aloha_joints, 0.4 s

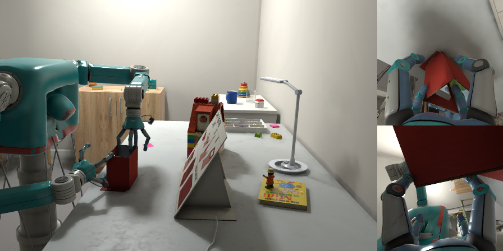R joints -16 20 -17 119 -72 58 -26, 272 -79 103, 20 97 11, -85 23 -47, 115, tips 0 -65 123, 63 0 123, 0 63 123, -63 0 123. L joints 82 39 -79 113 -97 73 90, 378 53 114, 0 -17 -98, 100 0 0, 80, tips 0 46 123, 46 0 123, 0 -47 123, -46 0 123. Torso joints 393. Base. Camera 644 -1297 538, -4 97 -23, 100 4 2
[1.427, 0.686, -1.380, 1.964, -1.686, 1.272, 1.568, 0.63, 0.000, 0.046, 0.123, 0.046, 0.000, 0.123, 0.000, -0.047, 0.123, -0.046, 0.000, 0.123, -0.274, 0.347, -0.303, 2.076, -1.265, 1.013, -0.448, 0.91, 0.000, -0.065, 0.123, 0.063, 0.000, 0.123, 0.000, 0.063, 0.123, -0.063, 0.000, 0.123, 0.393, 0.000, 0.000, 0.000]

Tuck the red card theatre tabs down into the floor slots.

[1.426, 0.686, -1.380, 1.965, -1.686, 1.272, 1.569, 0.64, 0.000, 0.047, 0.123, 0.046, 0.000, 0.123, 0.000, -0.047, 0.123, -0.046, 0.000, 0.123, -0.276, 0.343, -0.305, 2.064, -1.263, 1.015, -0.455, 0.79, 0.000, -0.058, 0.125, 0.064, 0.000, 0.123, 0.000, 0.063, 0.123, -0.063, 0.000, 0.123, 0.393, 0.000, 0.000, 0.000]
